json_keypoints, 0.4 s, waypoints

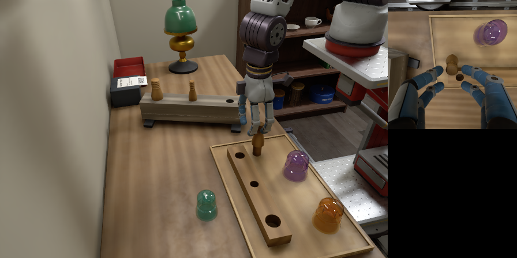R 625 204 119, 0 0 -100, 0 100 0, 34, tips 18 -24 146, 18 25 146, -18 25 146, -18 -25 146. Base. Camera 896 782 566, -15 -79 -59, -98 21 -5
{"arm": {"points": [625.3, 204.1, 238.7, 625.2, 177.2, 118.8, 625.2, 230.8, 118.7], "thumb": [18.4, -24.4, 146.3], "index": [18.4, 25.3, 146.5], "middle": [-18.4, 25.2, 146.2], "ring": [-18.4, -25.1, 146.4]}, "base": [0.0, 0.0, 0.000]}

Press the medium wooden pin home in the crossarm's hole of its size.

{"arm": {"points": [624.8, 203.4, 219.5, 624.8, 191.1, 99.5, 624.8, 215.6, 99.5], "thumb": [18.4, -15.3, 145.6], "index": [18.4, 14.0, 145.6], "middle": [-18.4, 14.8, 145.3], "ring": [-18.4, -14.5, 145.5]}, "base": [0.0, 0.6, 0.000]}
